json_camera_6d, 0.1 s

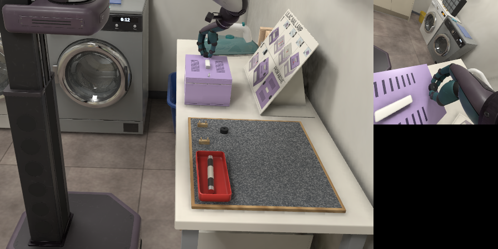R 78 -273 1596, -5 87 49, -65 -40 65, 18, tips 15 30 124, 24 64 125, 6 63 124, -10 40 58, -21 41 53. Base. Camera 685, 5 -86 -50
{"arm": {"position": [0.078, -0.273, 1.596], "rotation": [-0.762, 0.285, -0.582, -0.647, -0.398, 0.651], "gripper": 0.018, "thumb": [0.015, 0.030, 0.124], "index": [0.024, 0.064, 0.125], "middle": [0.006, 0.063, 0.124], "ring": [-0.010, 0.040, 0.058], "little": [-0.021, 0.041, 0.053]}, "base": [0.000, 0.000, 0.000]}

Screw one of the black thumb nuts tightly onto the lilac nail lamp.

{"arm": {"position": [0.077, -0.273, 1.595], "rotation": [-0.998, -0.020, -0.068, -0.049, -0.499, 0.865], "gripper": 0.003, "thumb": [0.016, 0.043, 0.121], "index": [0.023, 0.057, 0.123], "middle": [0.006, 0.058, 0.122], "ring": [-0.010, 0.041, 0.057], "little": [-0.021, 0.041, 0.052]}, "base": [0.000, 0.000, 0.000]}
